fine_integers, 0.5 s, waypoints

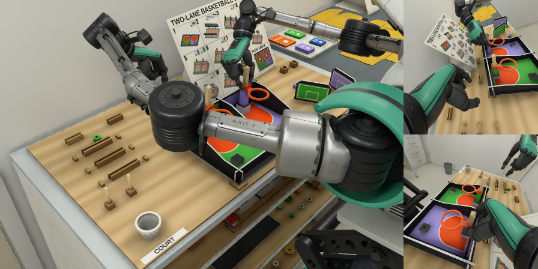R 513 -79 122, -44 0 -90, 1 100 -1, 11, tips 15 29 124, 15 64 125, 7 45 63, -10 43 56, -22 42 51. L 591 189 185, -24 -8 -97, -31 95 0, 29, tips 15 -16 124, 15 -77 126, 6 -43 74, -10 -40 66, -21 -39 60. Base. Camera -109 700 707, 57 -54 -62, -69 -72 0
51315,-7900,12155,-115,-26913,63,1073,1493,2890,12433,1503,6439,12516,663,4488,6265,-977,4253,5610,-2173,4175,5116,59143,18872,18501,4491,-28532,622,2912,1526,-1608,12417,1474,-7714,12562,614,-4326,7393,-964,-4014,6576,-2080,-3930,5952,0,0,0

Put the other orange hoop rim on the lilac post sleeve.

51318,-7907,12128,-115,-26913,65,2512,1480,1670,12439,1501,7591,12524,663,4388,6865,-977,3953,5910,-2173,4175,5416,59148,18866,18506,4492,-28532,622,2957,1472,-1557,12414,1468,-7702,12559,614,-4338,7355,-966,-4015,6577,-2063,-3931,5965,6,-22,1
